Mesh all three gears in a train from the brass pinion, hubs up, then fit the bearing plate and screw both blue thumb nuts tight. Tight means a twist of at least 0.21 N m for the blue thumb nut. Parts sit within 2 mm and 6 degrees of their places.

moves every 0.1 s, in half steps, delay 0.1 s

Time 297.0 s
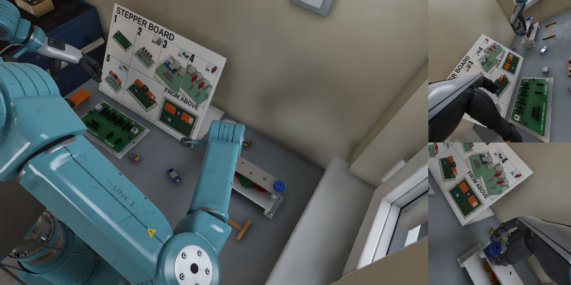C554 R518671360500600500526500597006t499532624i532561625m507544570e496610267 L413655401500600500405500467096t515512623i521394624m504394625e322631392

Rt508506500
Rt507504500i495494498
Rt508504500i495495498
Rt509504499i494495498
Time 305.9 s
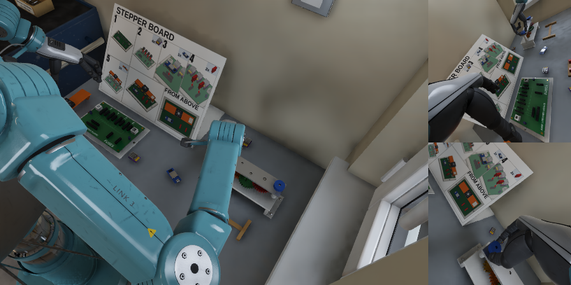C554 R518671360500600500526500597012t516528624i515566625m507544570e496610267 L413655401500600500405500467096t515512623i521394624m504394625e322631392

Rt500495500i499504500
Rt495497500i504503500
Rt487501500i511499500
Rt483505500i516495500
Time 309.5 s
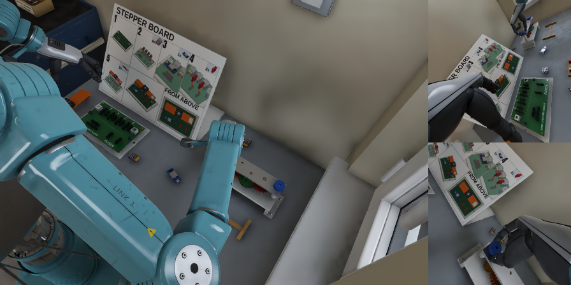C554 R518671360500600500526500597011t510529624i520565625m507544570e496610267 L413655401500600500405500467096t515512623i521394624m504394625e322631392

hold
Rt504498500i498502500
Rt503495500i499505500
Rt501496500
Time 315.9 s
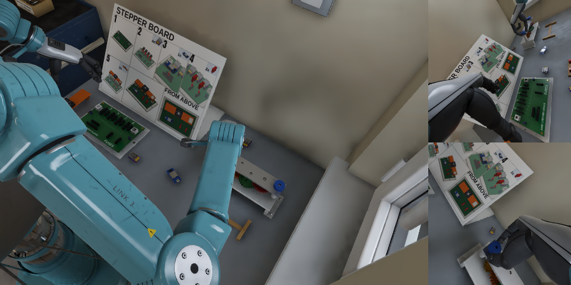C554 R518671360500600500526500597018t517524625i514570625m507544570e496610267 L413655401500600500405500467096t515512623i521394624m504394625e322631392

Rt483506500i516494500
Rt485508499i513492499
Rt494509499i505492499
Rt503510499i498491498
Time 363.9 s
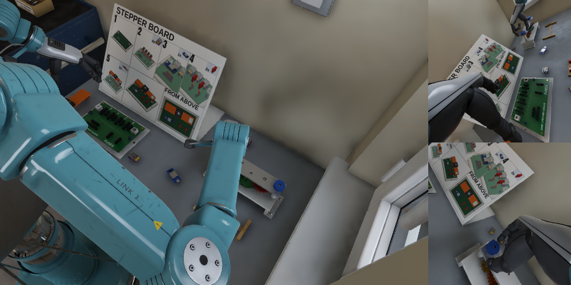C554 R520671360500600500524500597028t515517624i515577626m506543574e499607268 L413655401500600500405500467096t515512623i521394624m504394625e322631392

R500500500
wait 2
Rt500503500i500497500
Rt500505500i500494500
Rt500505500
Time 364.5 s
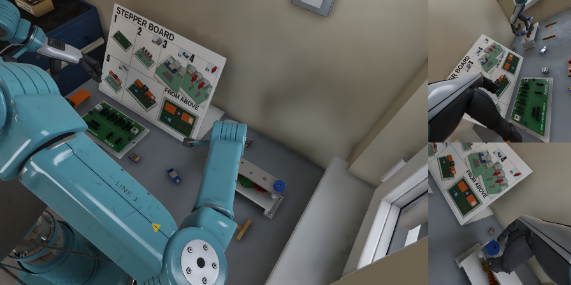C554 R520671360500600500526500597026t515518625i515575626m506543574e498607268 L413655401500600500405500467096t515512623i521394624m504394625e322631392

Rt500505500i500494500
Rt500504500i500494500
Rt500504500i500494500
Rt500505500i500494500
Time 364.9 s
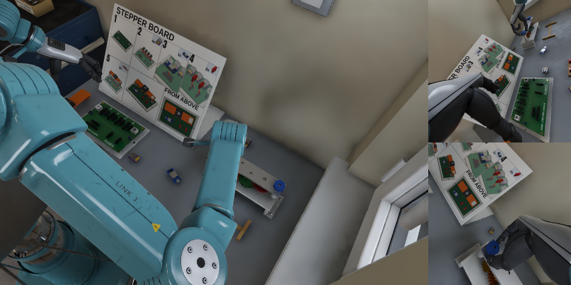C554 R520671360500600500526500597017t515524625i515568626m506543574e498607268 L413655401500600500405500467096t515512623i521394624m504394625e322631392

Rt500505500i500494500
Rt500499500i501494500
Rt500509498i501491498
Rt502525492i504476490m500500497
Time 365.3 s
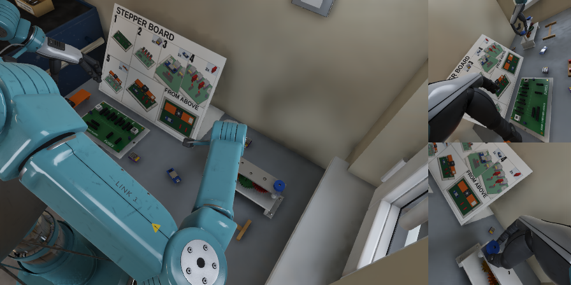C554 R520671360500600500526500597013t515525625i516563626m506543574e498607268 L413655401500600500405500467096t515512623i521394624m504394625e322631392

Rt504540483i507464480
Rt506542480i509462477m500500497
Rt508540480i508461477m500500497
R488498500t509528485i507468480m500500497
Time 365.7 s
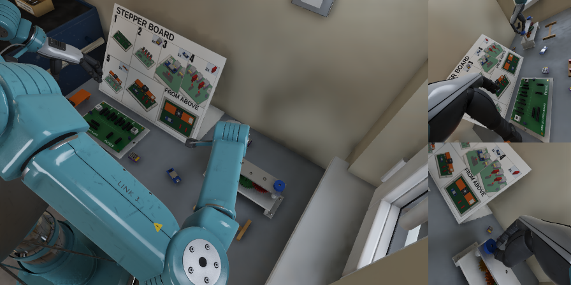C554 R522671361501600501526499597000t512551617i517551622m507543570e499607269 L414655402500600500405500467096t515512623i521394624m504394625e322631392

R486498496t507517490i507471482m500500497
R491498495t508518490i507471482m500500497
R494498497t508518490i507469481m500500497
R498498500500500500500t508519489i507469480m500500497
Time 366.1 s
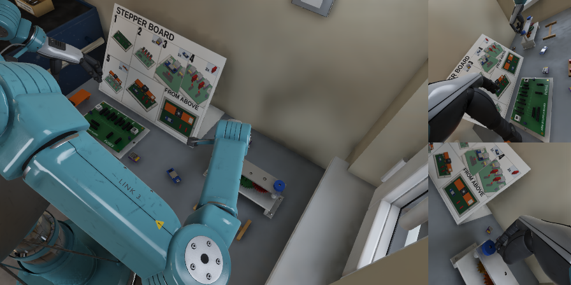C554 R522671361501600500526499597000t511552617i517549622m507544567e499607269 L414655402500600500405500467096t515512623i521394624m504394625e322631392

Rt509520489i507469480m500500497
Rm500500497
Rt509521488i507469479m500501498
Ri507468478m500501498
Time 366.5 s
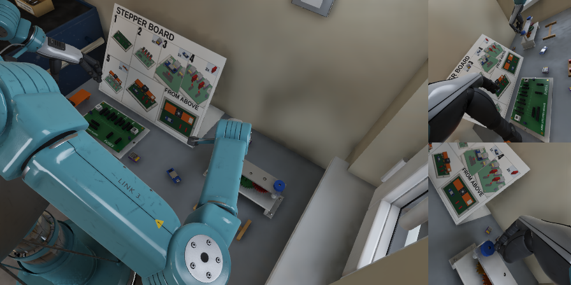C554 R523671362501600501526499597000t510555616i518545622m507545564e499607269 L413655402500600500405500467096t515512623i521394624m504394625e322631392

Rt509518490
Rt508512494i505478485m500499500
Rt505491504i500500498m500498503
Rt503468508i498525504m500498508
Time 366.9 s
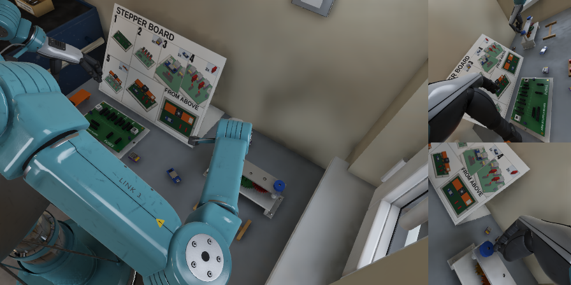C554 R523671362501600501526499597000t510554617i518545622m507545564e500607269 L413655402500600500405500467096t515512623i521394624m504394625e322631392

Rt502463508i497530504m500499505
Rt503467506i497529503m500500503
Rt505481502m500500502
Rt504493500i500505500m500500505
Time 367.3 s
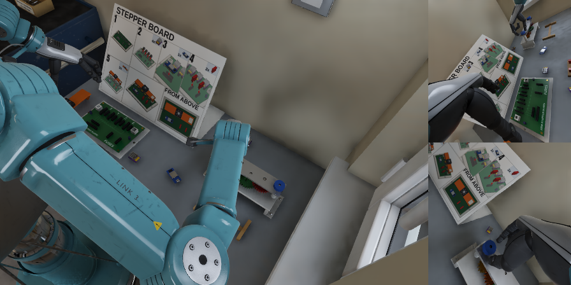C554 R522671361501600500526499597026t513519624i515576625m507544570e499607269 L413655401500600500405500467096t515512623i521394624m504394625e322631392

Rt502498500
hold
hold
R500500500
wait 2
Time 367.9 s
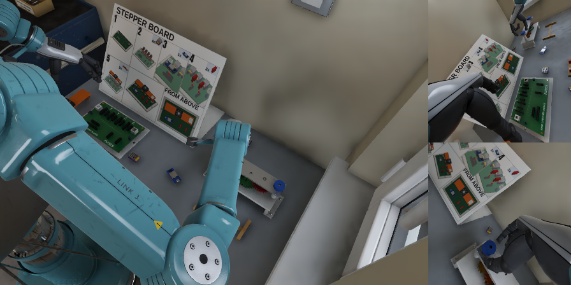C554 R522671361501600500526499597029t515516624i515577625m507544574e499607269 L413655401500600500405500467096t515512623i521394624m504394625e322631392

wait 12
R500500500500494500500
R500500500500488500500
R502500500500484500500
R500500500500484500500
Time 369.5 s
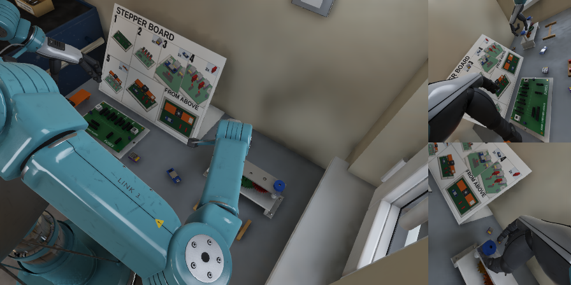C554 R522671361501600500520499598029t515516624i515577625m507544574e501605269 L413655401500600500405500467096t515512623i521394624m504394625e322631392

R500500498500484500500
R500500498500484500500
R500500500500484500500
R500500500500484500500
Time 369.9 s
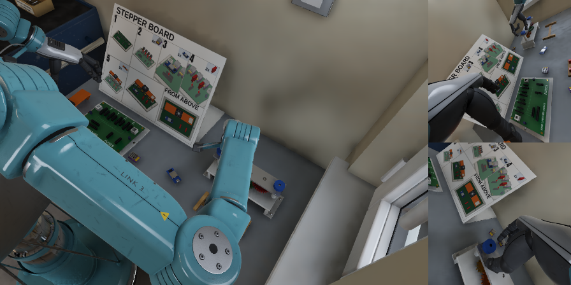C554 R522671361501600501508499600029t515516624i515577625m507544574e503601271 L413655401500600500405500467096t515512623i521394624m504394625e322631392

R500500500500484500500
R500500500500484500500
R500500500500484500500
R500500500500486500500
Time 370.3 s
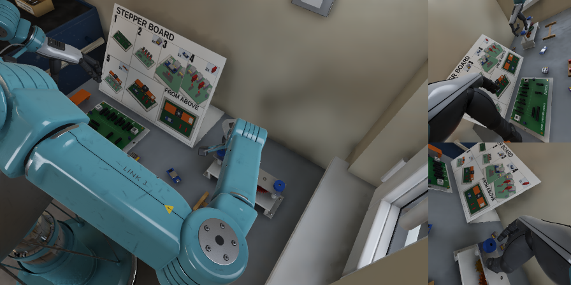C554 R522671361501600501497499600029t515516624i515577625m507544574e505600272 L413655401500600500405500467096t515512623i521394624m504394625e322631392

R500500500500492500500
R500500500
hold
hold
R496500499
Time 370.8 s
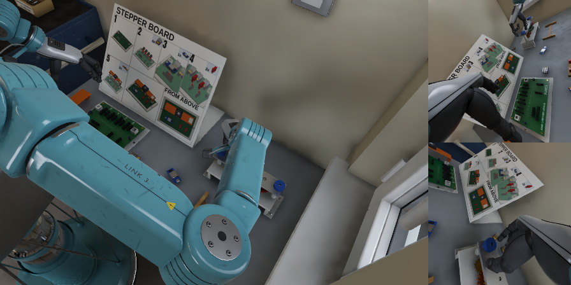C554 R522671361501600501492499600029t515516624i515577625m507544574e505599272 L413655401500600500405500467096t515512623i521394624m504394625e322631392

R490502499t500501500
R486504498498502502500
R486504498498504502500
R490502501t500505500i500495500m500500499e502494498
